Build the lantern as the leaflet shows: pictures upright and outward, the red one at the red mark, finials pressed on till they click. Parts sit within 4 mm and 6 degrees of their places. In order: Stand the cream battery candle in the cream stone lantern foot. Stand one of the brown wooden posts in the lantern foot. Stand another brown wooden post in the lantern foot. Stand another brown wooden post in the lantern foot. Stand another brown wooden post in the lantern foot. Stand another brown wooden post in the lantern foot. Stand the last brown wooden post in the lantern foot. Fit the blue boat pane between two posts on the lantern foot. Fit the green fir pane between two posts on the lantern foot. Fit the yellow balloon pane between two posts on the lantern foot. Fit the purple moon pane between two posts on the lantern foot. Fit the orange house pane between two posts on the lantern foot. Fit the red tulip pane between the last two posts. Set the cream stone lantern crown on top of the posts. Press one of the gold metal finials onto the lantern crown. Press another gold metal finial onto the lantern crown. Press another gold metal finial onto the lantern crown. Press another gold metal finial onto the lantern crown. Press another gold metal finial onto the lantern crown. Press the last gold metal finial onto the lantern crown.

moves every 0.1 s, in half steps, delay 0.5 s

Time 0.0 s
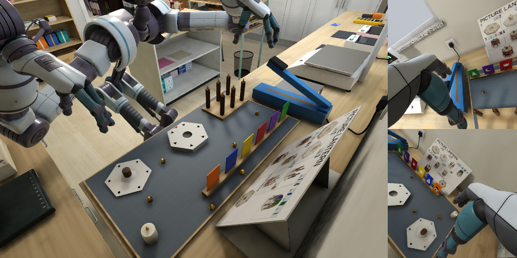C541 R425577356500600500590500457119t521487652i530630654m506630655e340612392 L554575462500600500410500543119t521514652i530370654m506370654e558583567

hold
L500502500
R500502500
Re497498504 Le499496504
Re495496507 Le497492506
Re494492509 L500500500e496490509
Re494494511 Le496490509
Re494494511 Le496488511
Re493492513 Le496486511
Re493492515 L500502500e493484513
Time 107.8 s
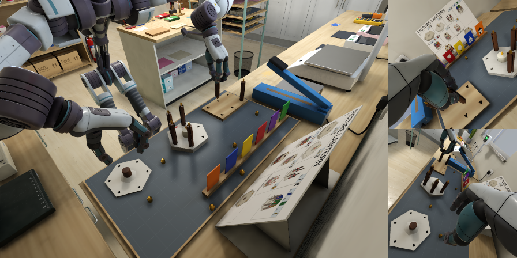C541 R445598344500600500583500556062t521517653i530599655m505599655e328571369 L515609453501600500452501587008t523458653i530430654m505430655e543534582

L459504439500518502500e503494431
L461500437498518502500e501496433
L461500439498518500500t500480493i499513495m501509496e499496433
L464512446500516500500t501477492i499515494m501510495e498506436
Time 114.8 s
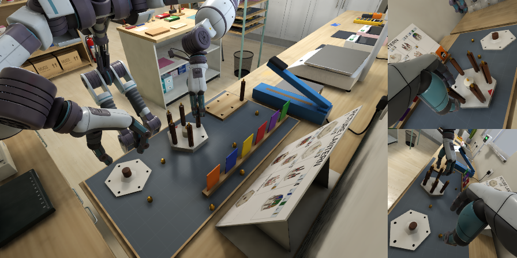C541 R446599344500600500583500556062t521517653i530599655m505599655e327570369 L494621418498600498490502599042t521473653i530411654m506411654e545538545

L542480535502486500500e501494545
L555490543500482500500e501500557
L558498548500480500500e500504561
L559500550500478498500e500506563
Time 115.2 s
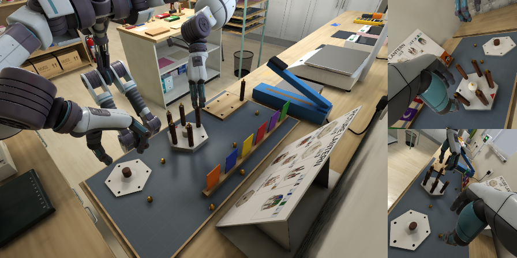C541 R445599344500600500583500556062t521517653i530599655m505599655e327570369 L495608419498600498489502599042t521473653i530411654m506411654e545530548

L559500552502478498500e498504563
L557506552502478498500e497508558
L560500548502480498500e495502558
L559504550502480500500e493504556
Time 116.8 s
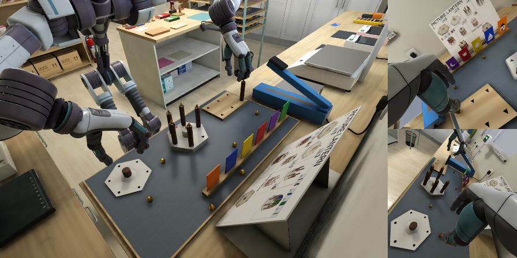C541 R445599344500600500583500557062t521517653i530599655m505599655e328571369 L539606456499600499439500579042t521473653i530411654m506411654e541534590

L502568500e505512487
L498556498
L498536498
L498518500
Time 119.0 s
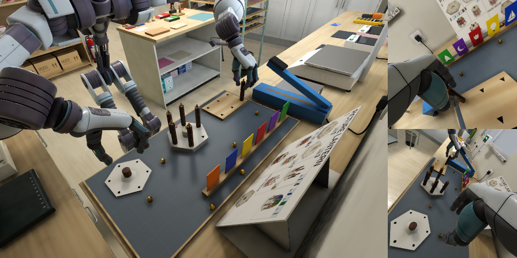C541 R445599344500600500583500556062t521517653i530599655m505599655e327570369 L548623464499600500430500571022t521465653i529421654m506424654e539540596

Li500505500
Li500503500
Lt501490498i500503498m500502499
Lt501485496i500505497m500504498
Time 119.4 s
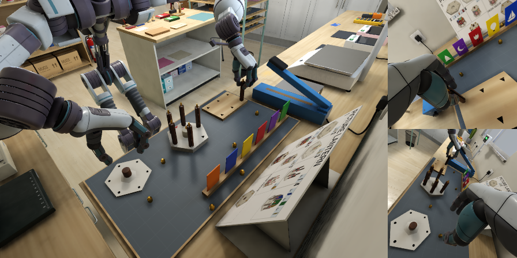C541 R445599344500600500583500556062t521517653i530599655m505599655e327570369 L548623464499600500430500571014t522462653i529427654m506428655e539540596

Lt501485496i500506497
Lt501486496i500507498m500506498
Lt501485495i500508497m501508497
Lt500485495m501509496
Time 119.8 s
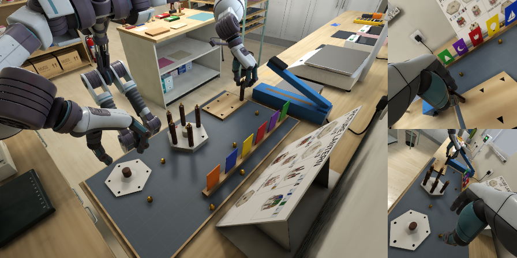C541 R445599344500600500583500556062t521517653i530599655m505599655e327570369 L548623464499600500430500571012t522462653i529431654m506427654e539540596

Lt500485495i500507498m501511496
hold
L500500500t499484495
Lt499483495m501512495
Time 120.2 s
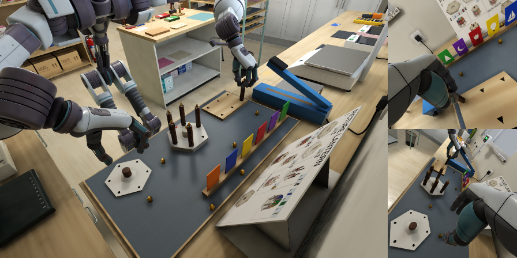C541 R445599344500600500583500556062t521517653i530599655m505599655e327570369 L548623464499600500430500571005t523456652i530435652m506426654e539540596

Lt499482494i499506498m501513495
Lm501514494
Lt499481493i499507497
L500500500t499480493m501515494
L500492500t499479493i499507497
L502480500m501515493
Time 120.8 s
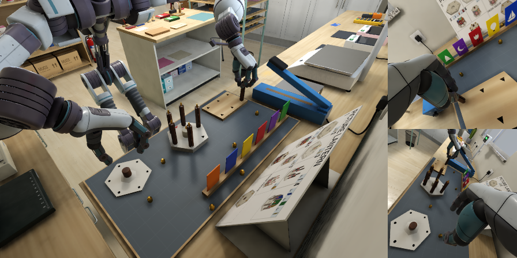C541 R445599344500600500583500556062t521517653i530599655m505599655e327570369 L548623464499600500430500571004t523456652i530437653m506427655e539540596

L502460500t499479492
L498444500
L495438495t499479492i500508497m502516492
L490444488500498500500m502517492e502476490
L481462474500494500500t499479492
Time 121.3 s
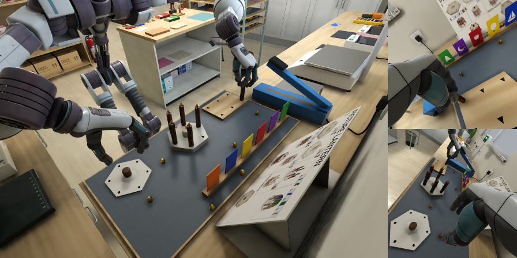C541 R446599344500600500583500556062t521517653i530599655m505599655e327570369 L548622464499600500430500571003t523455652i529437652m505427655e539540596

L469480459500492498500t498478491
L459494447502490500500t498477491m502518491
L456498443502490500500
L456500443500488500500e518486420
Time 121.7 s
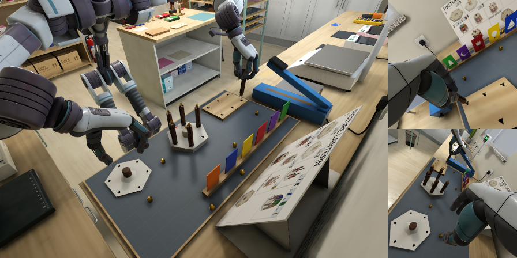C541 R445599344500600500583500556062t521517653i530599655m505599655e327570369 L548612464499600500430500571002t523455652i529438652m505427655e539538597

L456500445500488498500e514484417
L455500446500490498500e512488419
L454500444500490498500e510490416
L453506446500490500500i500505498e506494416
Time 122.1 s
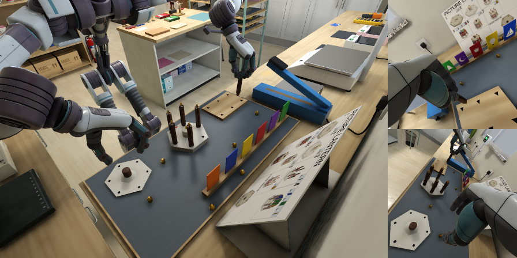C541 R445599344500600500583500556062t521517653i530599655m505599655e327571369 L541607455499600500426500567002t523455652i530439652m506426655e541535589

L454494442498488500500
L456494443498488500500
L453506446500488500500i499504498m500520490
L458500445500490498500e495492413
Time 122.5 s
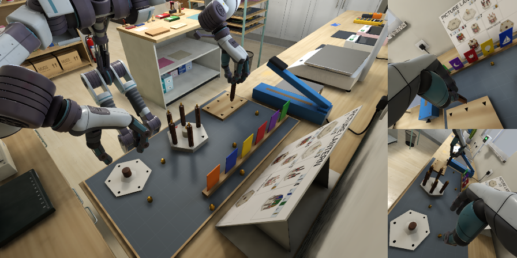C541 R445599344500600500583500556062t521517653i530599655m505599655e328571369 L531608443500600500420500560002t523455652i530439652m506426656e545532568

L456496445500490498500e491488413
L458498445500490498500e488492414
L456498443500488500500t497479492m503520490e485498411
L456502445500488500500e482502413
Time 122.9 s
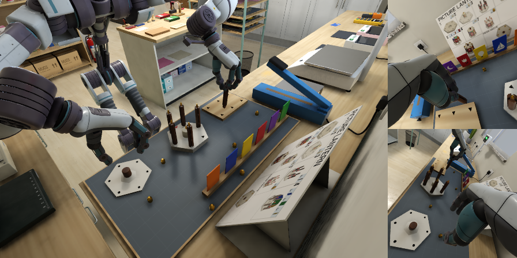C541 R445599344500600500583500556062t521517653i530599655m505599655e327570369 L522608432500600499415501553002t523455652i530439652m506426655e545532551

L454500442500490498500t496480492i500510495m504518491e480502415
L454500442500490498500e476498416
L454500442500490500500e473498419
L457502447498490500500e473502428
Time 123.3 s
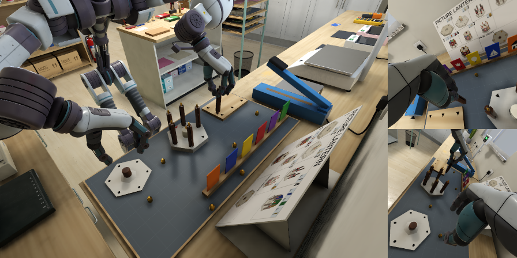C541 R445599344500600500583500556062t521517653i530599655m505599655e328570369 L515607422501600499412501548001t523454652i529438652m503427655e543530538

L462514456500490500500e476512434
L474528468e481518449
L485538481500496498500e488522467
L493536493e495520485
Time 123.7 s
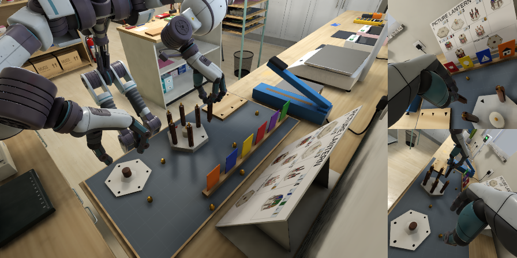C541 R446599344500600500582500557062t521517653i530599655m505599655e328571369 L506607411501600500409501541001t523455652i530440651m506427656e539530521

L498528500e499516496
L499518504e502510500
Le502502502
hold
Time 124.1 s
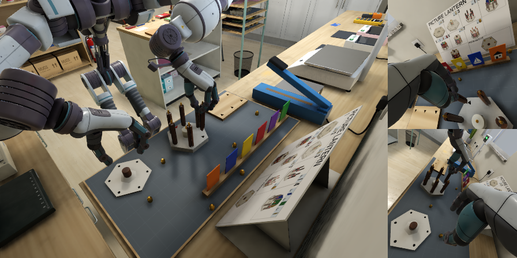C541 R445599344500600500583500557062t521517653i530599655m505599655e328571369 L499612402502600500406501535001t523455652i530440651m506427656e534533507

Lt495479492m501519490
L500502500500500502500
hold
hold
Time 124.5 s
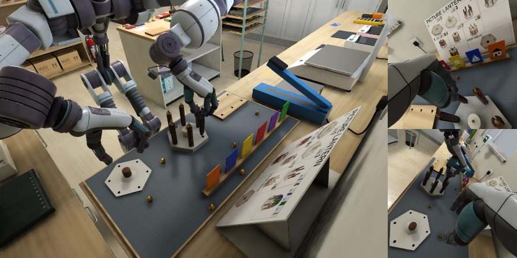C541 R445599344500600500582500557062t521517653i530599655m505599655e328571369 L498617403502600500406502535001t523455652i530440651m506427656e534536506

L501504496503496496500
L502508492507490493500
L500510490509488494500
L500510490509490494500
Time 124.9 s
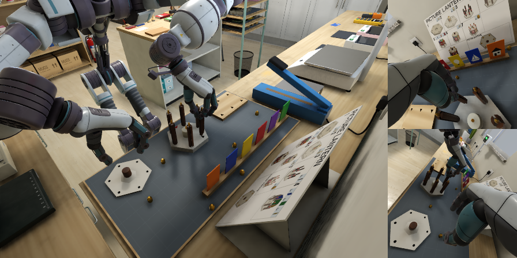C541 R445599344500600500583500556062t521517653i530599655m505599655e327570369 L498616402501600499406501535001t523455652i530440651m506427656e534536506

L499506494507494495500
Lt494480492m501519489
hold
hold
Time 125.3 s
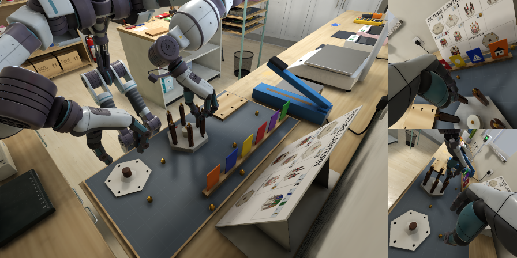C541 R446599344500600500583500556062t521517653i530599655m505599655e327570369 L499617401504600502405503531001t523455652i530440651m506427656e533536503

L500500500500498500500
L498500500
L496500501500498500500
L496502501500498500500
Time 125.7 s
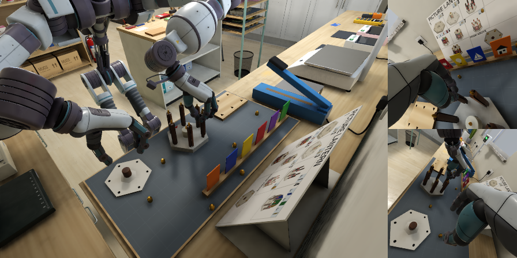C541 R445599344500600500583500556062t521517653i530599655m505599655e327570369 L499618400506600506404504528001t523455652i530441651m506427655e530536498

hold
L500504500
L500504498
L500506498
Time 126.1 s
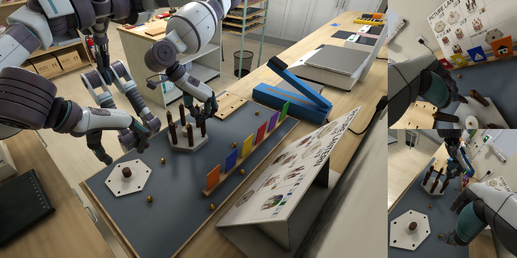C541 R445599344500600500583500556062t521517653i530599655m505599655e327570369 L498618401506600507404504527001t522455652i530441651m506427655e530536498

L500500500
hold
hold
hold
hold
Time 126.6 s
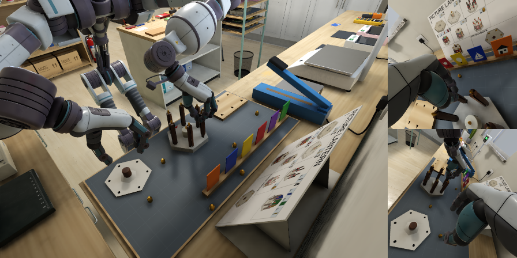C541 R445599344500600500583500556062t521517653i530599655m505599655e327570369 L498618401506600506404504526001t522455652i530441651m506427655e529537498

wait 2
L498500498
hold
L499500496
hold
L498502498
hold
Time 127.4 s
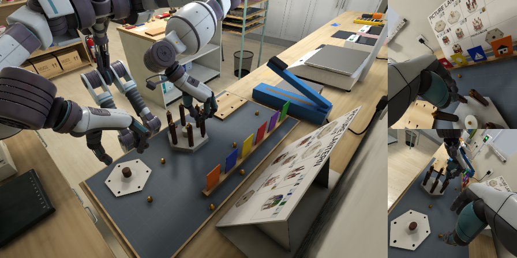C541 R445599344500600500583500556062t521517653i530599655m505599655e327570369 L498618401506600507404504526001t522455652i530441651m506427655e529537498

L500504500t494480493m501520490
hold
L500506500
L500500500
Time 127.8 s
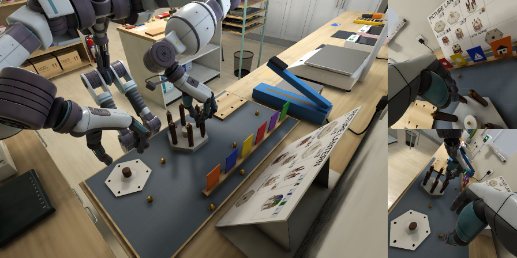C541 R445599344500600500583500556062t521517653i530599655m505599655e327570369 L498618400506600507404504526001t522455652i530441651m506427655e529537497

hold
hold
hold
hold
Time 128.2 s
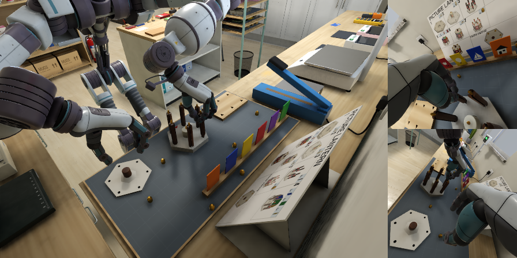C541 R445599344500600500583500556062t521517653i530599655m505599655e327570369 L498618400506600507404504526002t522456653i530442650m507427655e529537497

hold
L502500500500494502500
L504500501497490504500
L506500501497488504500
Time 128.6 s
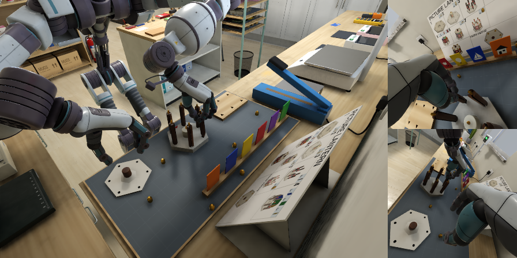C541 R445599344500600500583500556062t521517653i530599655m505599655e327570369 L498618400506600507404504526002t521457653i530443650m507427655e529537497

L506500501499486504500
L504500501499486504500
L502498498499486504500
L504498501497488504500
L504498501498488502500t497478492
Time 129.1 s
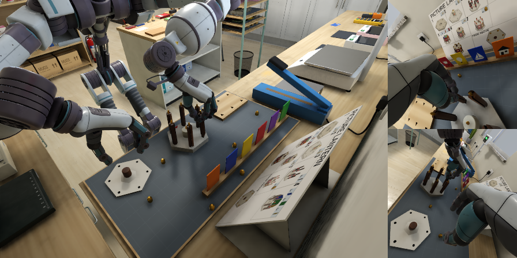C541 R445599344500600500583500556062t521517653i530599655m505599655e327570369 L498618400504600506402503521002t521457653i530443650m507427655e529538497

L504500503500492502500
L500500500
hold
hold
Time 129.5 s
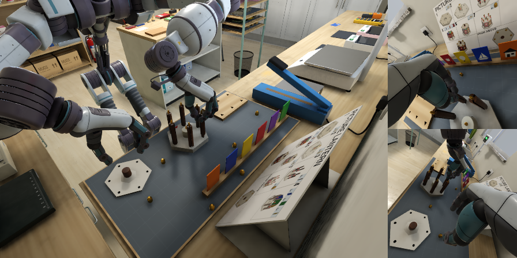C541 R445599344500600500583500556062t521517653i530599655m505599655e327570369 L499618400501600505401500512002t521457653i530443650m507427655e529539497

hold
hold
L498500500
L498502500500502500500
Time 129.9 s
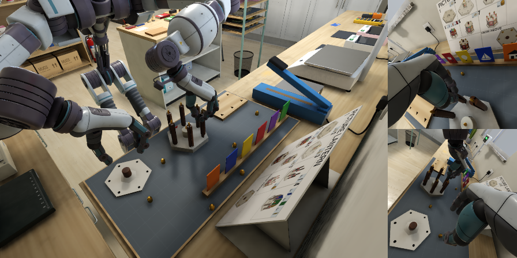C541 R445599344500600500583500556062t521517653i530599655m505599655e327570369 L499618400499600505400499508002t521457653i530443650m507427655e529540497

hold
L500504500
hold
L500504500
L498502500
hold
L500504500
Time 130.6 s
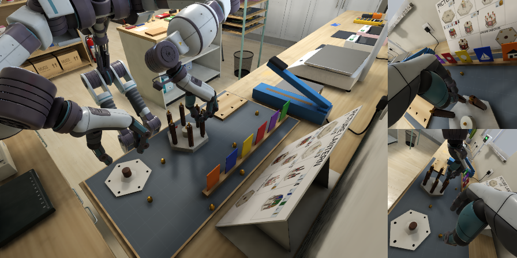C541 R445599344500600500583500556062t521517653i530599655m505599655e327570369 L499618400499600505400499509002t521457653i530443650m507427655e529540497

L502506500t498478492m500520489
L502506500
L500500500
hold
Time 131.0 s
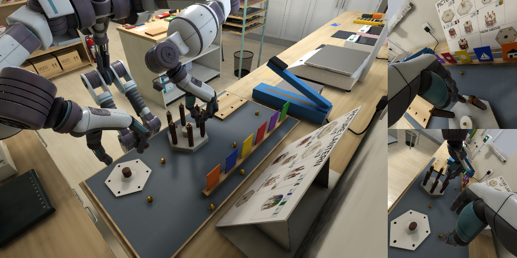C541 R445599344500600500583500556062t521517653i530599655m505599655e327570369 L499619400499600505400499509002t521457653i530443650m507427655e529541497

hold
hold
hold
hold
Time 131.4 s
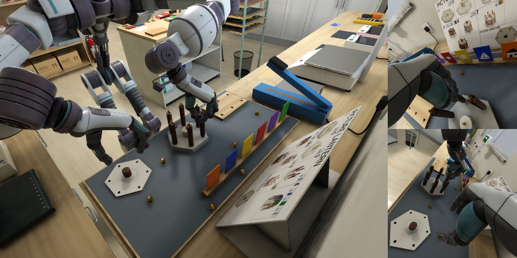C541 R445599344500600500583500556062t521517653i530599655m505599655e327570369 L499619400499600505400499509001t520457653i530443650m505427654e529541497

hold
L502502500
hold
L502506500
L500508500
L500510500
L500500500
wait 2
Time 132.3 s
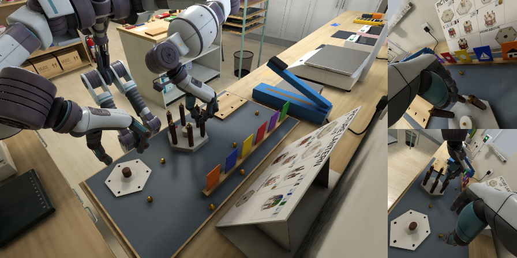C541 R445599344500600500583500556062t521517653i530599655m505599655e327570369 L499619400499600504400499509001t520457653i530443650m505427654e529541497

L500500500
hold
hold
hold
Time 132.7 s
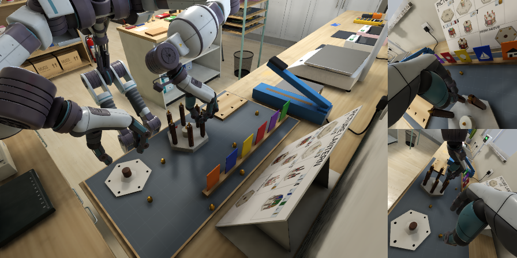C541 R445599344500600500583500556062t521517653i530599655m505599655e327570369 L499619400499600505400499509001t520457653i530443650m505427654e529541497

L500502500500496500500
L500502502500494500500
L500504502500494498500
L500506500
L500506500500498500500
L502504500500496500500
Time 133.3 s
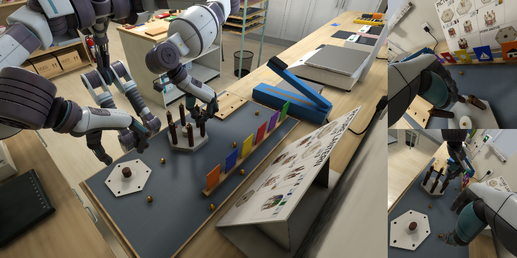C541 R445599344500600500583500556062t521517653i530599655m505599655e327570369 L499619400499600505400499509001t520457653i530443650m505427654e529542497

hold
hold
hold
L500506500500502500500
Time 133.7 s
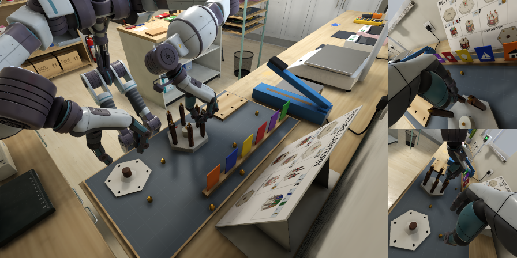C541 R445599344500600500583500556062t521517653i530599655m505599655e327570369 L499620400500600504400500506001t520457653i530443650m505427654e529542496

L500506500500504500500
L502504502t500479493
hold
hold
L500506500
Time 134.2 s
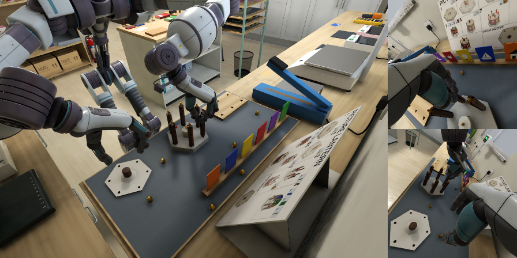C541 R445599344500600500583500556062t521517653i530599655m505599655e327570369 L499620400500600504400500505001t520457653i530443650m505427654e529542496

hold
L500504500
hold
hold
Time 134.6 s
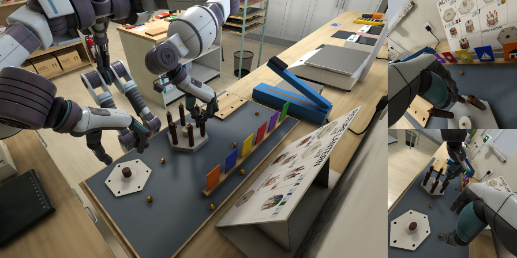C541 R445599344500600500583500556062t521517653i530599655m505599655e327570369 L499620400500600504400500507001t520457653i530443650m505427654e529542497

hold
L502504502500500502500
L504504503499500504500
L504506503
L502508500
L500510500
L500510500
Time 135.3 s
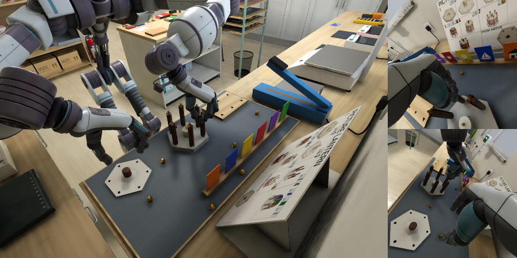C541 R445599344500600500583500556062t521517653i530599655m505599655e327570369 L499620400500600504400500507001t520457653i530443650m505427654e529542497

L500510500
L500510500
L500510500
L500510502
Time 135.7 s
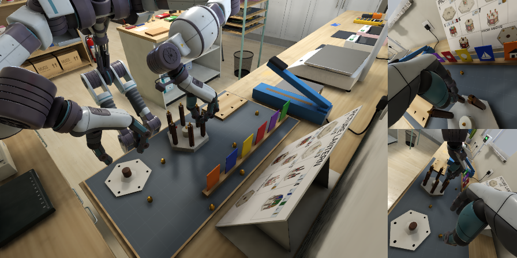C541 R445599344500600500583500556062t521517653i530599655m505599655e327570369 L499620401498600504400498507001t521457653i530443650m505427654e530543498

L500510500
L500512500
L500510500
L500512500
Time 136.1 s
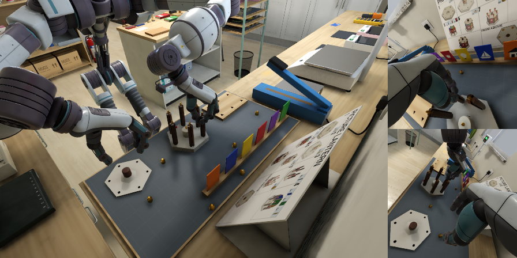C541 R445599344500600500583500556062t521517653i530599655m505599655e327570369 L499621401498600504400498507001t521457653i530443650m505427654e530543498

L500514500
L500514500
hold
hold
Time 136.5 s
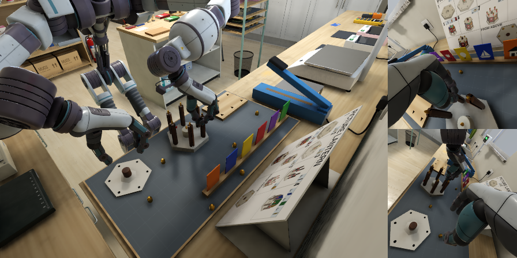C541 R445599344500600500583500556062t521517653i530599655m505599655e327570369 L499622401498600504400498507001t521457653i530443650m505427654e530544497

L500502498
hold
hold
L500502500
hold
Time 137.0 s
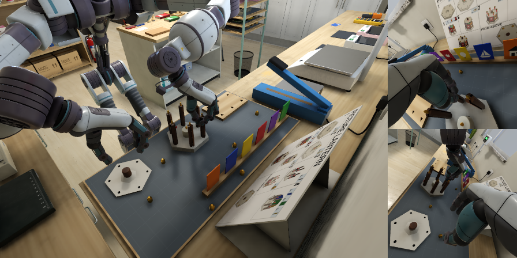C541 R445599344500600500583500556062t521517653i530599655m505599655e327570369 L499623401498600504400498507001t521457653i530443650m505428653e530544497

L500500500
hold
hold
hold
Lt499484495i499503499m502513494
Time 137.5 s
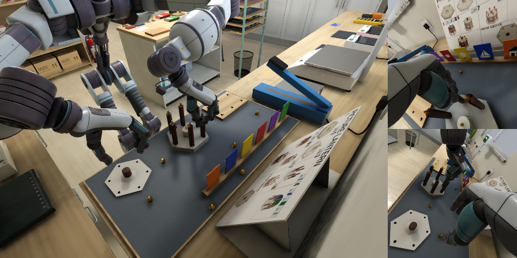C541 R445599344500600500583500556062t521517653i530599655m505599655e327570369 L499622400498600504400498507001t521457653i530444650m505428653e530544497

Lt500495499i500501500m501504499
Lt500501500i501500500m499500500
Li500499500m499500500
Lm500500499
Lt500500499i500498500m500499500
Lt500503500i501496500m500497500
Lt500507500i501484502m500492500
